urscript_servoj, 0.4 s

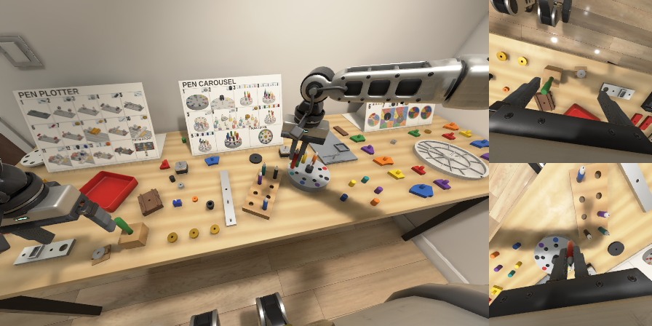R joints 106 52 -113 102 -82 78 -102, 448 -248 929, 0 1 -100, 51 86 1, 12. L joints 106 77 -111 128 -91 83 -129, 331 297 922, 0 0 -100, 0 100 0, 110. Torso joints 393. Base. Head -12 45. Camera 119 -17 1268, 69 -15 -71, -21 -98 0
servoj([1.8489, 0.9052, -1.9666, 1.7843, -1.4329, 1.3594, -1.7731]) # right
rq_move(226) # right
servoj([1.8474, 1.3381, -1.9354, 2.2423, -1.5804, 1.4559, -2.2476]) # left
rq_move(0) # left
set_torso([0.393])
set_base([0.000, 0.000, 0.0000])
set_head([-0.2096, 0.7868])

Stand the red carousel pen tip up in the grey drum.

servoj([1.8543, 1.0493, -1.9987, 1.6065, -1.4334, 1.3834, -2.1539]) # right
rq_move(254) # right
servoj([1.8441, 1.3373, -1.9379, 2.2425, -1.5850, 1.4523, -2.2461]) # left
set_torso([0.395])
set_base([0.000, 0.000, -0.0001])
